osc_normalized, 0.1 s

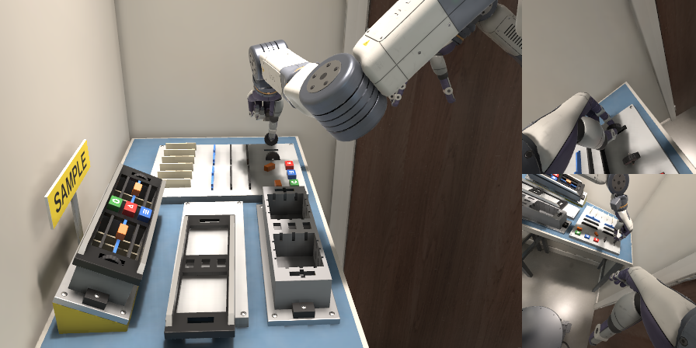R 332 44 138, -20 3 -98, 71 69 -13, 96, tips 15 -12 123, 21 106 124, 4 106 125, -13 107 122, -28 104 102. L 543 301 45, 0 0 -100, -85 52 0, 0, tips 15 -37 124, 16 -55 126, 6 -44 64, -9 -40 58, -21 -40 53. Base. Camera -352 943 470, 74 -51 -44, -56 -83 1

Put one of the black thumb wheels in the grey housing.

[0.000, 0.000, 0.000, 0.000, 0.000, 0.000, -1.00, 0.000, 0.000, 0.000, 0.000, 0.000, 0.000, 0.000, 0.000, 0.000, 0.000, 0.000, 0.000, 0.000, 0.000, 0.000, -0.038, 0.022, 0.044, 0.000, 0.000, 0.000, 1.00, 0.000, 0.000, 0.000, 0.000, 0.000, 0.000, 0.000, -0.007, -0.009, -0.006, -0.010, -0.006, 0.000, 0.000, 0.000, 0.000, 0.000, 0.000]
